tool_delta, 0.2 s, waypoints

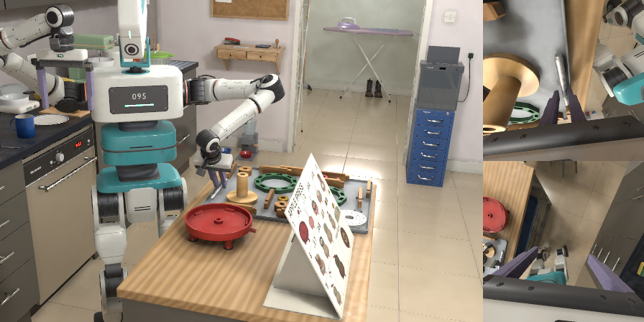R -512 419 1555, 0 100 0, -100 0 7, 128. L -61 765 1787, 15 82 55, -97 0 26, 21. Base. Camera 1679, 1 35 94, 100 -2 0

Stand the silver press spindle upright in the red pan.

R500500500500500499500 L500490499500501500499
